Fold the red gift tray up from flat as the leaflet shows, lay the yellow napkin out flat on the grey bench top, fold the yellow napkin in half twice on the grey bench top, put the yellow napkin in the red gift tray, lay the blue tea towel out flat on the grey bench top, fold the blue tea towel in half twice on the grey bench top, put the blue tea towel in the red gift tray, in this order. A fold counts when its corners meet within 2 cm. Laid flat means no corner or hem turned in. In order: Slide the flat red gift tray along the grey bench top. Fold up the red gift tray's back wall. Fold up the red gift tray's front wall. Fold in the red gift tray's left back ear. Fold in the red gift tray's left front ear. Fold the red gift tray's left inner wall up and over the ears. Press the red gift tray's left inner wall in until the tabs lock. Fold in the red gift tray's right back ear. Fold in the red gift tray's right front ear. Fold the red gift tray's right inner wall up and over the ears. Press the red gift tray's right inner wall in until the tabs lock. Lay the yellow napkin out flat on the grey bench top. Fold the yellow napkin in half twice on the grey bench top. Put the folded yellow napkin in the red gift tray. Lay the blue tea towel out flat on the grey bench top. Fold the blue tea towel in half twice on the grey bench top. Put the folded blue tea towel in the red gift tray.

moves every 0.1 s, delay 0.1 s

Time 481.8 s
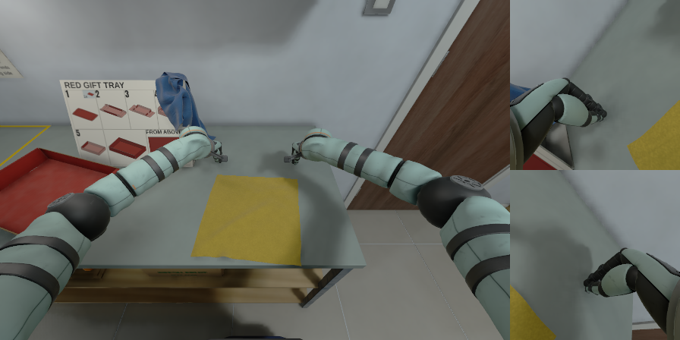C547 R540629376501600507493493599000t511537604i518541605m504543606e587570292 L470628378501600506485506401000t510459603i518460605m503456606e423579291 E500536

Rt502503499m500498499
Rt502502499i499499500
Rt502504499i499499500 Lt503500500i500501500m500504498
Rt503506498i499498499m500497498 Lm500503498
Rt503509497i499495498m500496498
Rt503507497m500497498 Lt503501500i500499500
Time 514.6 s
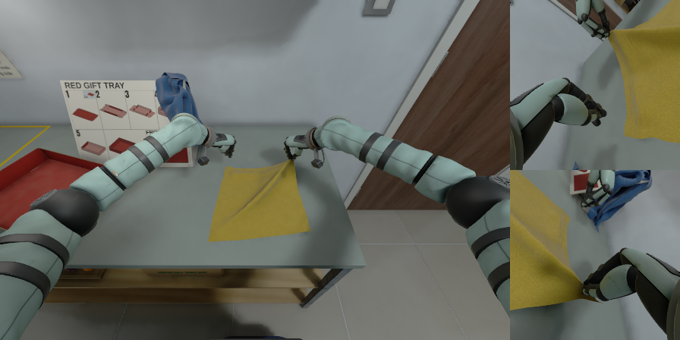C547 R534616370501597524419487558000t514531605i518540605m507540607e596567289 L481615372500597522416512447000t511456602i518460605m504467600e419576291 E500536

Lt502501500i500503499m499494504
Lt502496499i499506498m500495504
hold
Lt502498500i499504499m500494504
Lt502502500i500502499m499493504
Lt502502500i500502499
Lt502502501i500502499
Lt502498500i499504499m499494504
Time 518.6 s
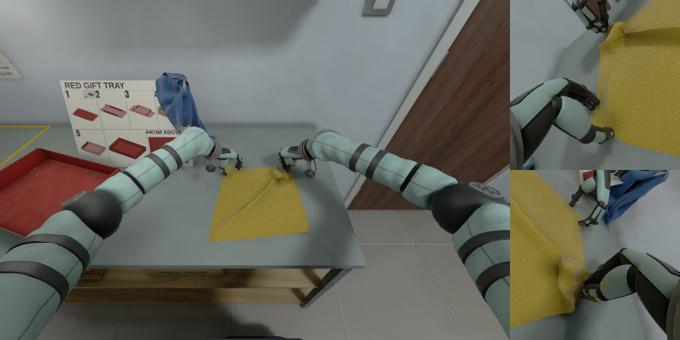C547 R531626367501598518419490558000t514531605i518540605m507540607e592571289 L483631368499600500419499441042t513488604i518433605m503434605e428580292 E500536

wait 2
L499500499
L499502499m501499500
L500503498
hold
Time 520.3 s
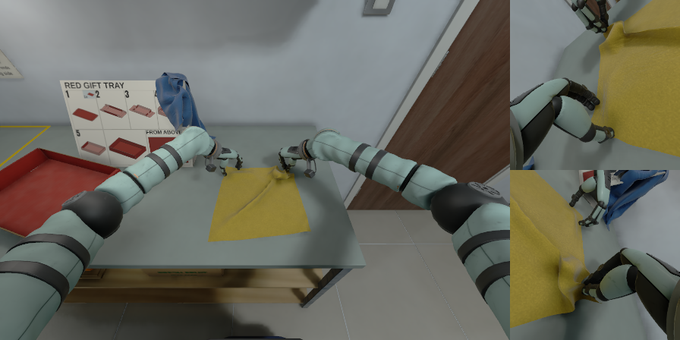C547 R531626367501598518419490558000t514531605i518540605m507540607e592571289 L483631368499600500419499441042t513488605i518433605m503433606e428580292 E500536

L501502495t500500499
L500503497
Lt500501500
hold
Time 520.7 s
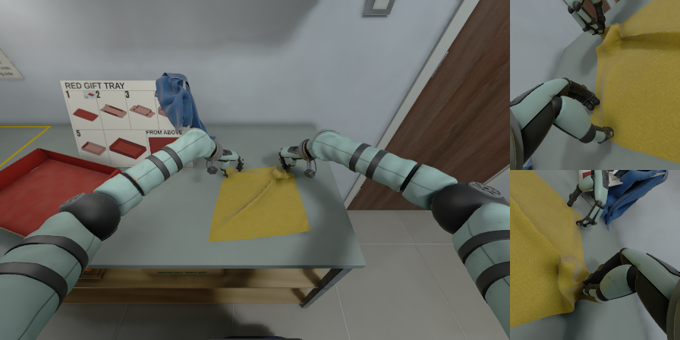C547 R531626368501598519419490558000t514531605i518540605m507540607e592571289 L484632367499600500419499441042t512487604i518433605m503433605e427581292 E500536

Lm501500501
hold
Lt501501501
Lm500500501
L499502498t501501500i500500501
hold
Lt502502500
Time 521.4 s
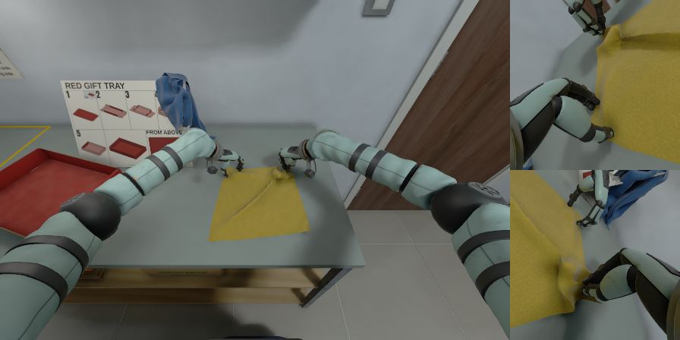C547 R531626368501598518419490558000t514531605i518540605m507540607e592571289 L484631367499600500419499441042t512488605i518433606m504433605e427580292 E500536

L499501498
Lt501501500i500500499
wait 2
Lt500497500i500503500m500503500
Lt499495500i500505500m500505500
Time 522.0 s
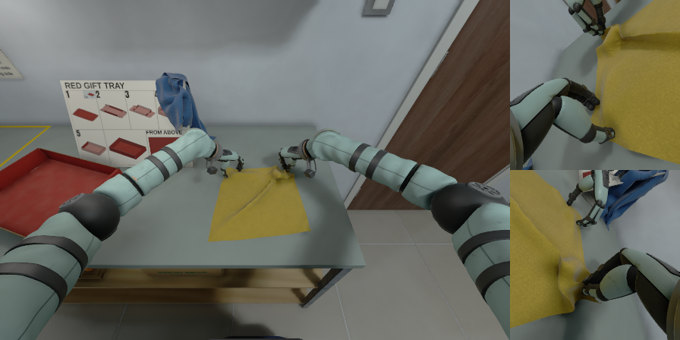C547 R531626367501598518419490558000t514531605i518540605m507540607e592571289 L484631367499600500419500441043t513489605i518434605m503433605e427581292 E500536

hold
L499502499t500495500i500504500m500505500
Lt500495500i500504500m500505500
Li500504500m500505500
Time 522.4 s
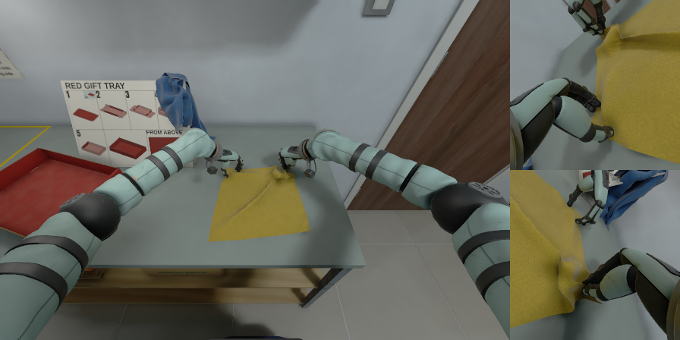C547 R531626368501598519419490558000t514531605i518540605m507540607e592571289 L484631367499600500419499441035t513486605i518439605m504439605e427581292 E500536

L500501499t500495500i500504500m500505500
Lt500495500i500504500m500505500
L500502499t500494499i500504500m500505500
Li500504500m500505500
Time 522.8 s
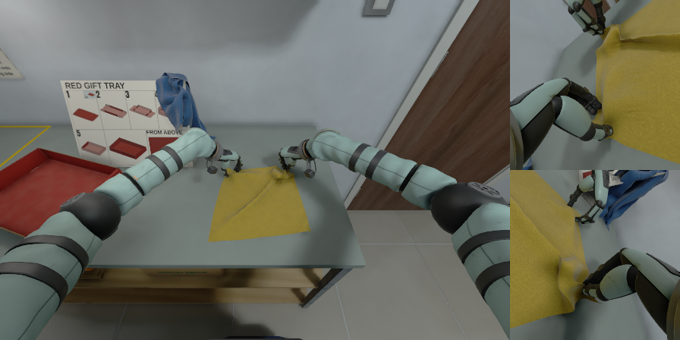C547 R531626368501598518419490558000t514531605i518540605m507540607e592571289 L484631367499600500419499441027t513484605i518445605m503445605e427580292 E500536

Lt500493500i500504500m500505500
Li500504500m500505500
L499501498t500495500i500504500m500505500
Lt500494500i500504500m500505500
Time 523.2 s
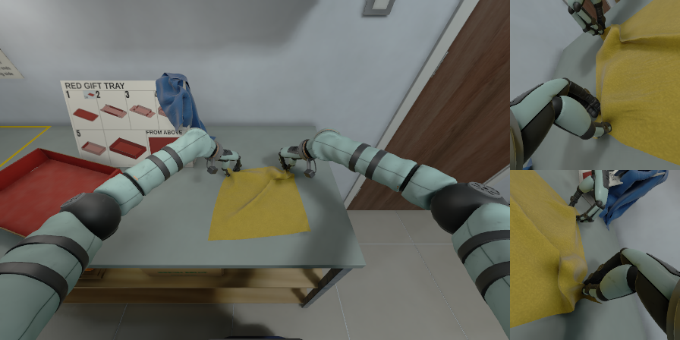C547 R531626368501598519419490558000t514531605i518540605m507540607e592571289 L484631367499600500419499441017t513479605i518449605m503451605e427580292 E500536

Lt500493500i500504500m500505500
L500502499i500504500m500505500
Lt500493499i500504500m500505500
Lt500497499i500504500m500505500
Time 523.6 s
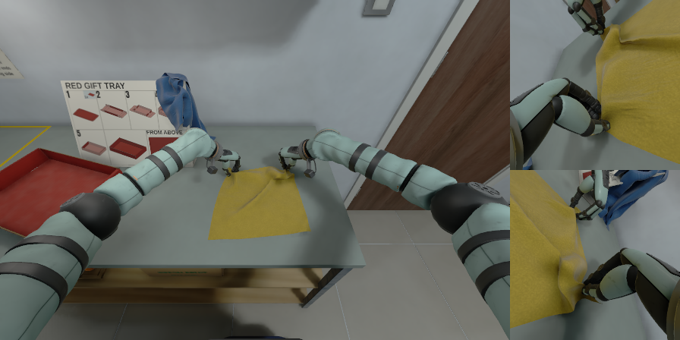C547 R531626368501598519419490558000t514531605i518540605m507540607e592571290 L484631367499600500419499441009t512476605i518453605m503456605e427580292 E500536

Li500505500m500505500
Li500505500m500505500
Li500505499
Lt500497500i500501500m500501500
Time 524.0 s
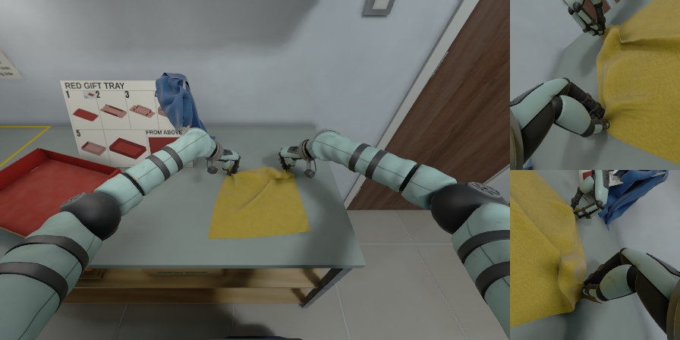C547 R531626368501598518419490558000t514531605i518540605m507540607e592571289 L484631367499600500419499441003t513475605i518458606m503462605e427580292 E500536

Lt501492499i500503499m500501499
Lt501488497i499505498m500502498
Lt501488496i499507497m500503498
Lt501489497
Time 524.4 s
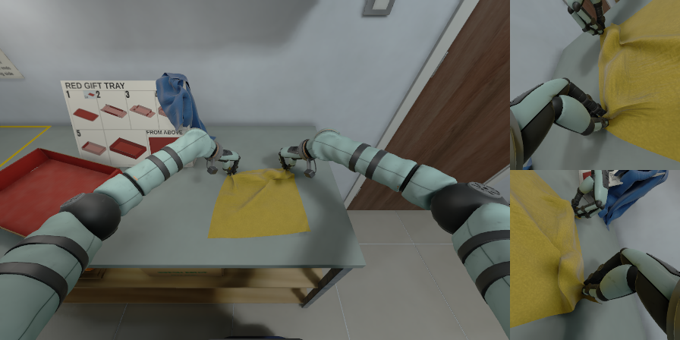C547 R531626368501598518419490558000t514531605i518540605m507540607e592571289 L484631367499600500419499441000t513472604i517460605m503463604e427580292 E500536

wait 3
Rt501523491i498487494 L500501499t501485495i499510496m501504498
Rt501522491 L500499499t502484494
R500498499t501521491i498488494 L500497500i499511495
R500496499m497491495 L500492499t502483494
R499493499t501521492i497489495 L499487498502500500500
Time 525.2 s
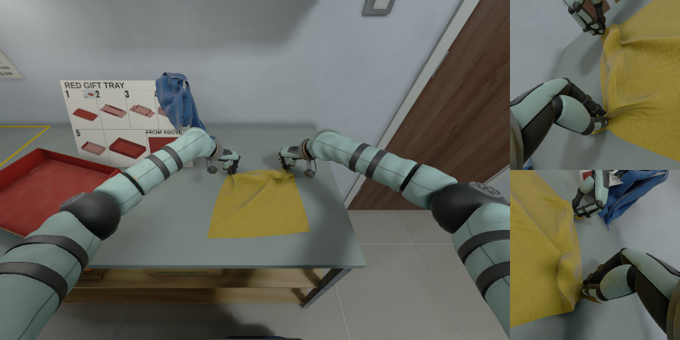C547 R531625367501598518419490558000t514531605i519540605m507540606e592571289 L484630366499600499419499441000t512470604i516459605m503465603e427580291 E500536

R500490499 L498485499504500500500
R502489499m497492496 L498486499505500499500
R503489499t500520492 L498486500505500499500
R503488500e500492503 L498486500505500500500
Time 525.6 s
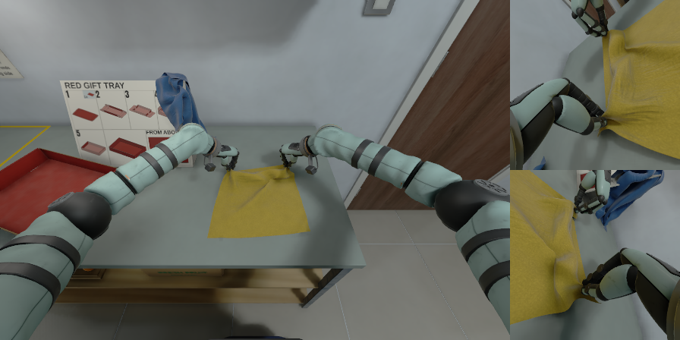C547 R531622368501598518419490558000t514531605i520539605m503538605e593569289 L483625367499600506419503441000t512470604i515459605m503465603e423579291 E500536

R504488501 L498486500505500500500
R504488501t501520492 L499486499505500499500
R502490500 L499486500505500499500
R501493500499501500500 L498487500505500500500
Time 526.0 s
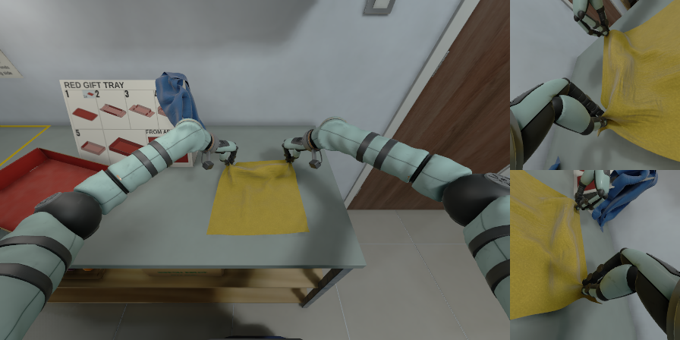C547 R533617368501598518419490558000t514531605i520539605m502537605e594566289 L483619368500599514419508441000t512470604i515459605m503465603e419578290 E500536

R501495500 L499491499
R501498499500500499500 L499496499501500500500
hold
hold
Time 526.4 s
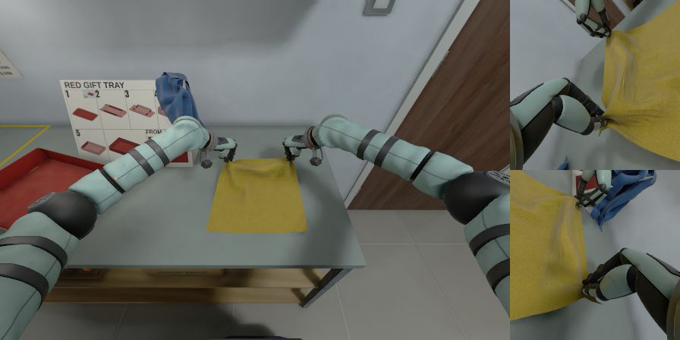C547 R533616369502598518420491559000t514531605i520539605m502537605e594565290 L482617368500599517419510442000t512470604i515459605m503465603e418577290 E500536

R500498498
hold
R500497497501500500500 L499497497501500500500
R500495493 L499494494
R500492488501500500500 L499491490502501500500
R500488484502500500500 L498488486502502500500
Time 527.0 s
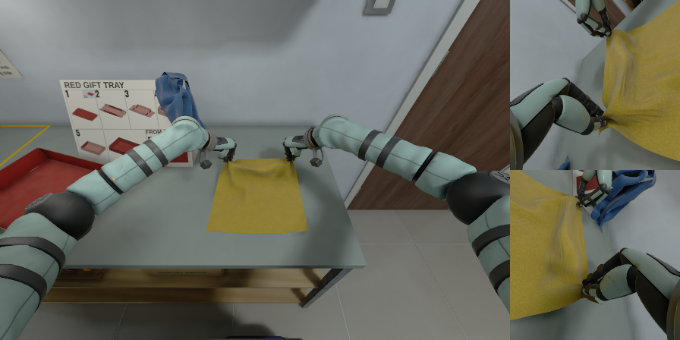C547 R533616367502598519419490559000t514531605i520539605m502537605e596565289 L482616367500598518419510442000t512470604i515459605m503465603e417577289 E500536

R500486482503500500500 L497487484503502501500
R499486481503500500500 L498489482503502501500
R499489481503500500500 L498491481503501500500
R499492480503500500500 L498492480503500500500
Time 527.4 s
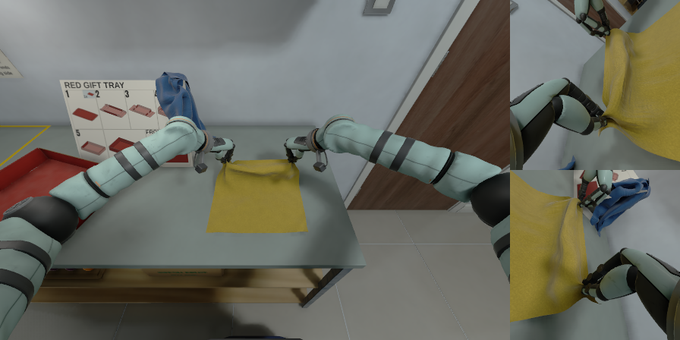C547 R533610360502597523419488558000t514531605i520539605m502537605e604561285 L481611360500597523418513444000t512470604i515459605m503465603e408577286 E500536

R499494479503500501500 L499494479503500500500
R499496478503500500500 L499496479503501500500
R500497477503500500500 L499497479503501500500
R500497477504500500500 L499499479503500500500
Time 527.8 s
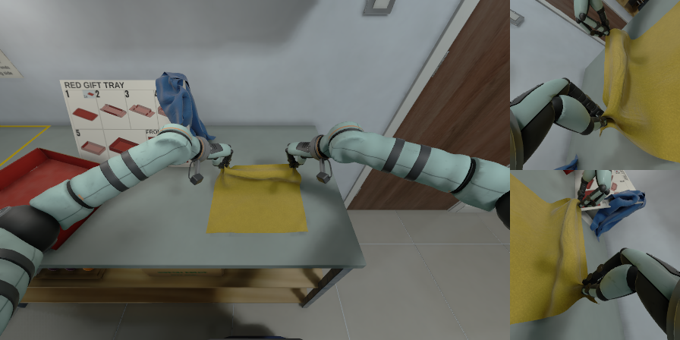C547 R533609352502596528420485558000t514531605i520539605m502537605e608561282 L481609353500596527418515445000t512470604i515459605m503465603e404578283 E500536

R500499478504500500500 L499501479504500500500
R500501478504500500500 L499502479504500500500
R500504478504500500500 L499502479504500500500
R500506479504500500500 L500504480504500500500
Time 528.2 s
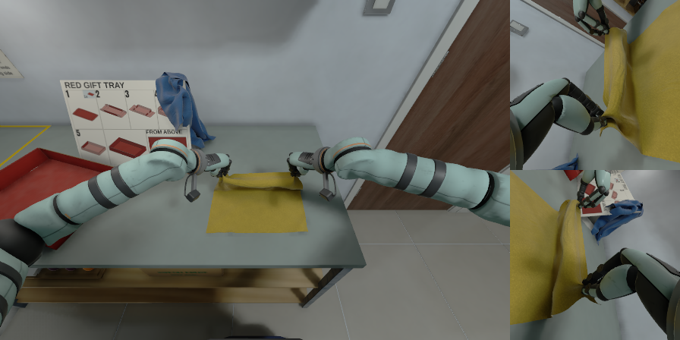C547 R532608343502594534420481556000t514531605i520539605m502538605e613563277 L480610344500594533418519446000t512470604i515459605m503465603e399581278 E500536

R500507480504500500500 L500506480505500500500
R499507479505500500500 L500507480505500500500
R499508479505500500500 L499508481504501500500
R500509480504500500500 L500510482503501500500
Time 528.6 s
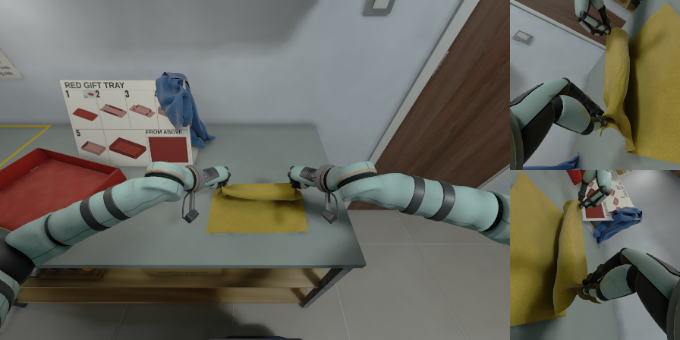C547 R532612334502591540420477555000t514531605i520539605m502538605e616568272 L480613336500592540418523448000t512470604i515459605m503465603e396586272 E500536

R500511482503500500500 L500511482503500500500
R500512484503500500500 L499510483503500500500
R500511485503500500500 L499509485503500500500
R500507488502500500500 L500507488
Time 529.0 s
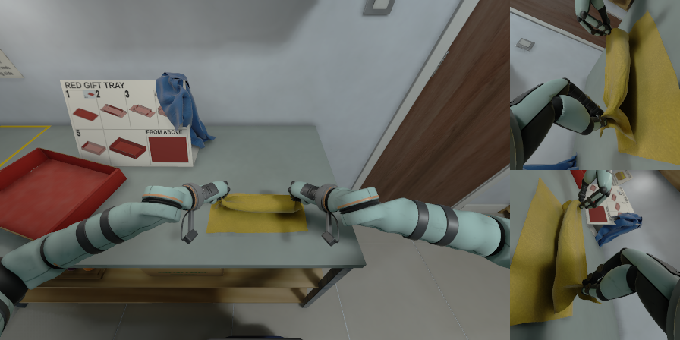C547 R532618326502589546420474553000t514531605i520539605m502538605e619577266 L480618328501589545418526449000t512470604i515459605m503465603e394593264 E500536

R500504492 L500505492501500500500
hold
hold
hold
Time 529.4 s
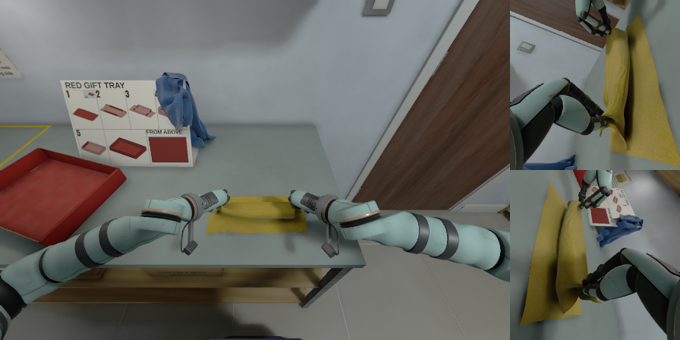C547 R532620324502588547420473553000t514531605i520539605m502538605e619578264 L480620325501589546418527450000t512470604i515459605m503465603e394594262 E500536

R500498499
hold
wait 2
R500496505 L500496505499500501500
R501492511499500500500 L500492511498500501500
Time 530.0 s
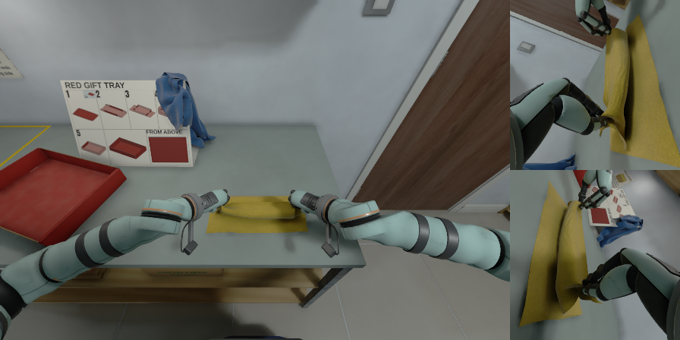C547 R532619325502588547420473553000t514531605i520539605m502538605e619578265 L480620326500589546418526450000t512470604i515459605m503465603e394594263 E500536

R500489518497500500500 L500489517497500500500
R499486523495500500500e493479519 L500486522496500500500
R500486525495500500500 L499487525495500500500
R501488526495500500500 L499488526495500500500
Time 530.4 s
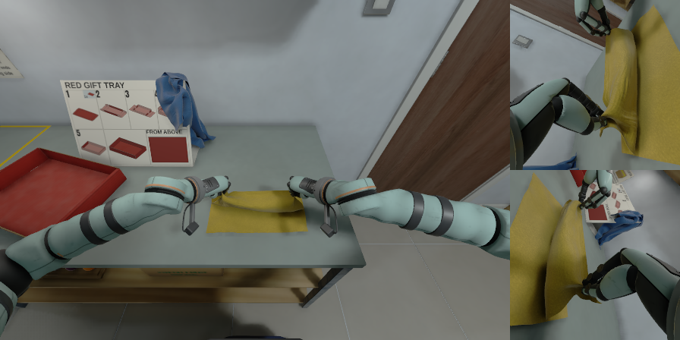C547 R532614334502591541419477555000t514531605i520539605m502538605e616570272 L480615336500592540418523448000t512470604i515459605m503465603e396587271 E500536

R501490526495500500500 L500490525496500500500
R501491526496501500500 L500492526496500500500
R501494526495501500500 L500495527495500500500
R500496526495500500500 L500497527495500500500
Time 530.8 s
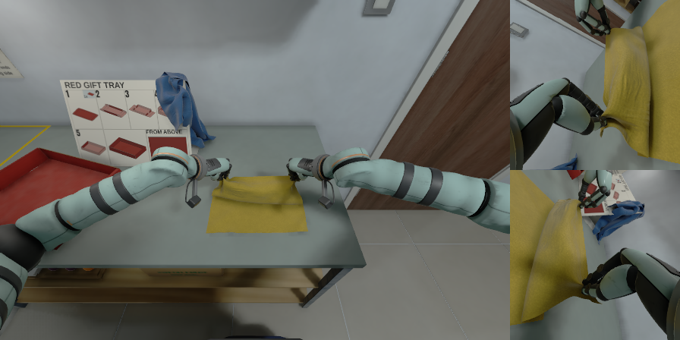C547 R532612344502594535420480556000t514531605i520539605m502538605e613565277 L480613346500594534418519447000t512470604i515459605m503465603e399582277 E500536

R501500525497500500500 L500501526496500500500
R501504525498500500500 L501505526497500500500
R501509524497500500500 L500508525498500500500
R500511523 L500509523498500500500
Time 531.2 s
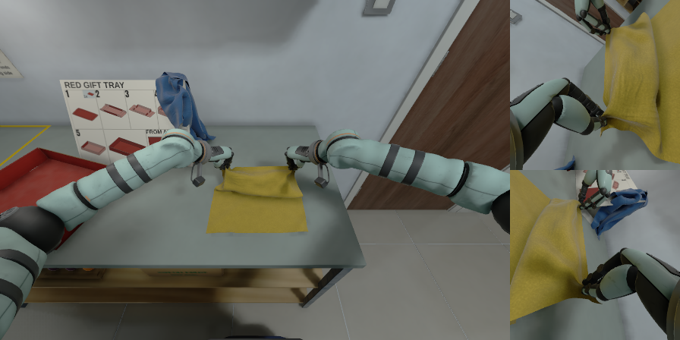C547 R533613356501596529420484557000t514531605i520539605m502538605e607562282 L481614358500596528418516446000t512470604i515459605m503465603e406579283 E500536

R500509519499500500500 L500508519
R500506513499500499500 L500505513
R500502505 L500502506500499500500
R500499500500501500500
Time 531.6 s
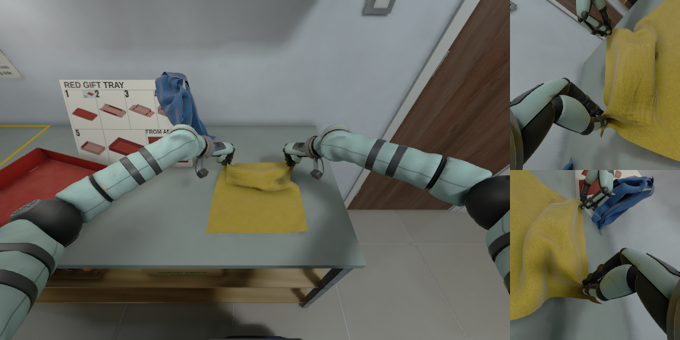C547 R533617364502596526419486557000t514531605i520539605m502538605e600564286 L481618366501597525418515445000t512470604i515459605m503465603e413579287 E500536

L499498498500500501500
hold
hold
L500499499
hold
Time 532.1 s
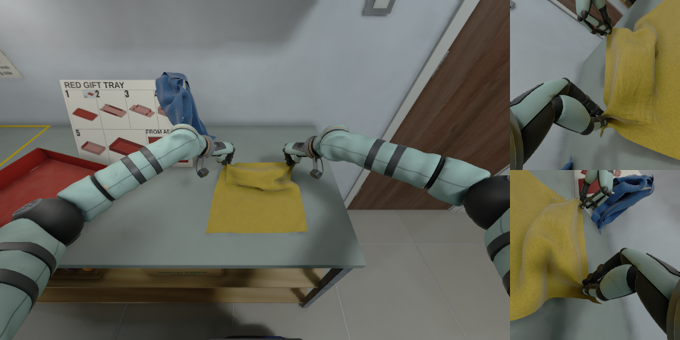C547 R533618364502596526420486558000t514531605i520539605m502538606e600564287 L481618366500597525418514445000t512470604i515459605m503465603e413579287 E500536

R500498496 L500498496501500500500
R499497491501500500500 L499497491
R499496485502500500500 L499497486502500500500
R500496480503500500500 L500496481503500500500
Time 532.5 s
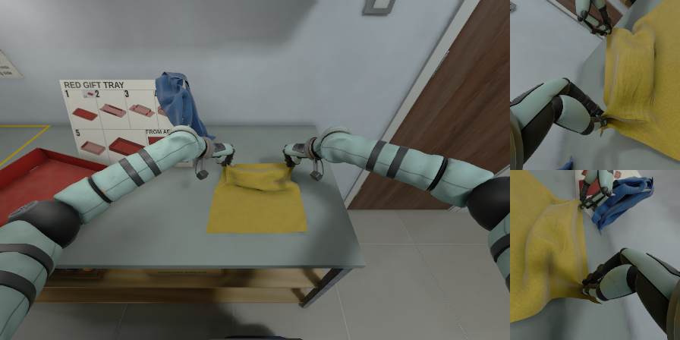C547 R533617361502596528420485558000t514531605i520539605m502538605e602564285 L481618363500596527418515445000t512470604i515459605m503465603e410579285 E500536

R500496477503500500500 L500496477503500500500
R500496476503500500500 L500497477503500500500
R501498476503500500500 L499499477503500500500
R500500477504500500500 L499500477503501500500
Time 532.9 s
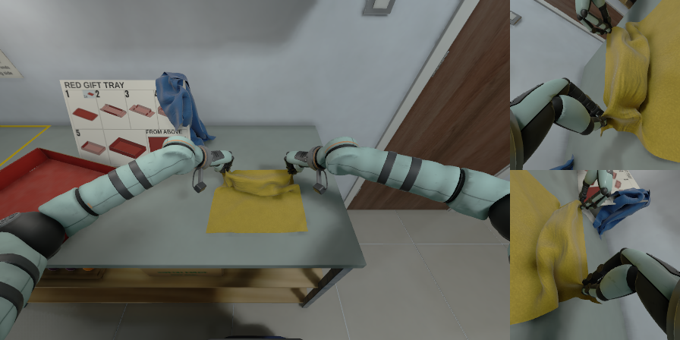C547 R533616351502594533420482557000t514531605i520539605m502538605e609565280 L481617353500595532418518446000t512470604i515459605m503465603e404582281 E500536

R499501477504500500500 L499500477503501500500
R499501477503500500500 L499500476504500500500
R500501477503500499500 L499500476504500500500
R500501477504500500500 L500502476504500500500
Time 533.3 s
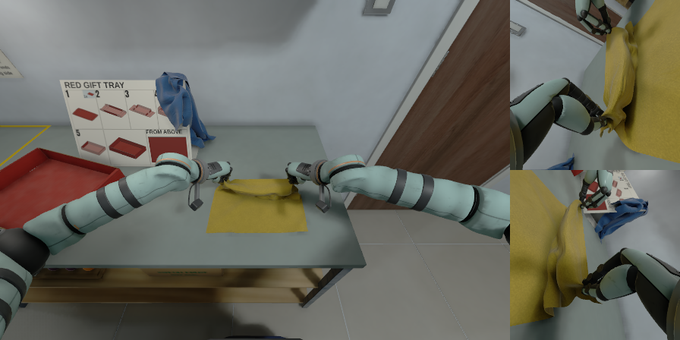C547 R532617341502592538420479556000t514531605i520539605m502538606e613570275 L480617343500593538418521447000t511470604i515459605m503465603e399586274 E500536

R500503478504500500500 L499504476504500500500
R500505478504500500500e506509489 L499505477503500500500
R500507478504500500500 L499506478503500500500
R500507478504500500500 L499506479504500500500
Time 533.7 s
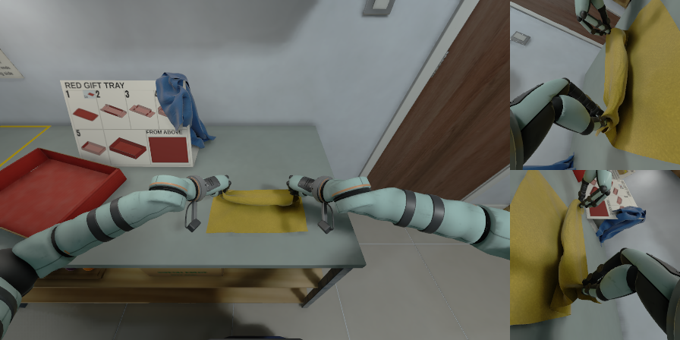C547 R532620332502590544420475554000t514531605i520539605m502538606e616575270 L480620334500590543418525449000t511470604i515459605m503465603e396591268 E500536

R500507480503500500500 L499506481503500500500
R500505485502500500500 L500505485502500500500
R500502490502500500500 L500503491502500500500
R500500495 L500500496
